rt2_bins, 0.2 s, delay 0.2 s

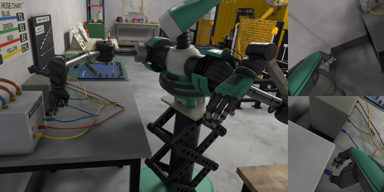R 655 -159 79, 31 20 -93, -39 -86 -32, 22, tips 15 28 125, 24 65 126, 7 66 125, -10 40 66, -21 39 59. L 261 402 233, 0 0 -100, -100 0 0, 96, tips 15 12 123, 21 -106 124, 4 -106 125, -13 -107 122, -28 -104 102. Base. Camera 775 761 520, -51 -78 -38, -85 53 5

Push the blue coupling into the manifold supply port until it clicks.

0 126 129 131 125 117 127 196 128 128 128 128 128 128 128 128 128 128 128 128 128 128 128 128 128 128 128 128 128 0 128 128 128 128 128 128 128 128 128 128 128 128 128 128 128 128 128 128
